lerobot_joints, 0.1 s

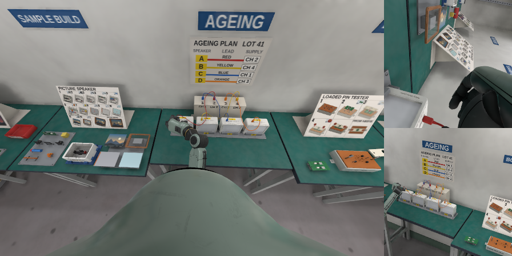R joints 7 -4 124 49 -63 -113, 611 80 944, 91 -2 -42, 7 99 10, 20, tips 22 29 129, 23 84 130, 8 53 90, -13 49 79. Torso joints 605. Base. Camera 102 -1 1575, 58 -1 -81, -2 -100 0
{"j1.pos": 7.0, "j2.pos": -3.9, "j3.pos": 123.5, "j4.pos": 48.9, "j5.pos": -62.6, "j6.pos": -112.9, "grip.pos": 17, "thumb_x.pos": 22.4, "thumb_y.pos": 28.9, "thumb_z.pos": 128.5, "index_x.pos": 22.6, "index_y.pos": 83.5, "index_z.pos": 130.3, "middle_x.pos": 8.0, "middle_y.pos": 52.6, "middle_z.pos": 89.8, "ring_x.pos": -13.2, "ring_y.pos": 48.7, "ring_z.pos": 79.4, "t1.pos": 604.9, "forward.pos": 0.0, "left.pos": 0.0, "turn_left.pos": 0.0}

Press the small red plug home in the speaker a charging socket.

{"j1.pos": 9.6, "j2.pos": -4.9, "j3.pos": 128.9, "j4.pos": 46.7, "j5.pos": -68.4, "j6.pos": -107.0, "grip.pos": 17, "thumb_x.pos": 22.1, "thumb_y.pos": 28.4, "thumb_z.pos": 128.8, "index_x.pos": 22.9, "index_y.pos": 84.2, "index_z.pos": 130.6, "middle_x.pos": 8.0, "middle_y.pos": 52.0, "middle_z.pos": 89.5, "ring_x.pos": -13.3, "ring_y.pos": 48.7, "ring_z.pos": 79.5, "t1.pos": 604.8, "forward.pos": 0.0, "left.pos": 0.0, "turn_left.pos": 0.0}
